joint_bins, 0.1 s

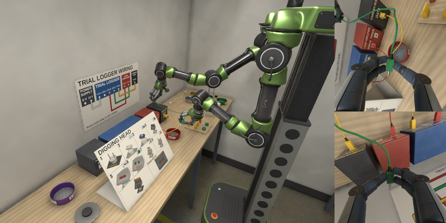R joints -22 46 59 -27 -108 -51, 727 3 213, 34 20 -92, 27 92 30, 10, tips 0 -14 144, 12 13 146, -12 12 146. L joints -12 -11 126 14 -109 16, 469 108 152, 68 -20 -71, -74 -15 -66, 9, tips 0 13 144, 12 -13 146, -12 -14 146. Torso joints 732. Base. Camera 196 1109 766, 32 -82 -47, -93 -38 4

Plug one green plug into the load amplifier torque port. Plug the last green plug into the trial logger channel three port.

128 127 129 128 127 128 0 128 128 128 128 128 128 128 128 128 128 128 128 128 128 128 0 128 128 128 128 128 128 128 128 128 128 129 142 126
